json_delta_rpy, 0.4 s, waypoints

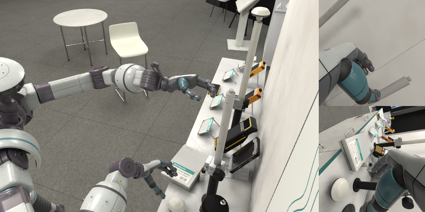R 620 -397 176, 50 -51 -70, 73 68 3, 98, tips 21 -1 153, 30 117 154, 6 117 154. L 809 -333 570, 16 -99 -5, -99 -16 0, 55, tips 22 -20 153, 30 -95 155, 6 -96 154. Camera 298 -1046 1160, 32 73 -60, 91 -41 0

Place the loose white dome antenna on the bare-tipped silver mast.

{"right": {"position": {"x": 6.7, "y": 1.7, "z": -87.4}, "rotation": {"roll": -1.2, "pitch": 1.1, "yaw": 1.5}, "thumb": {"thumb_x": 0.1, "thumb_y": -0.3, "thumb_z": -0.4}, "index": {"index_x": 0.0, "index_y": 0.9, "index_z": 0.6}, "middle": {"middle_x": 0.0, "middle_y": -0.3, "middle_z": 0.0}}, "left": {"position": {"x": 14.3, "y": -49.3, "z": -18.7}, "rotation": {"roll": -2.9, "pitch": -0.3, "yaw": 0.5}, "thumb": {"thumb_x": 0.0, "thumb_y": 0.1, "thumb_z": 0.0}, "index": {"index_x": 0.0, "index_y": 0.1, "index_z": 0.1}}}
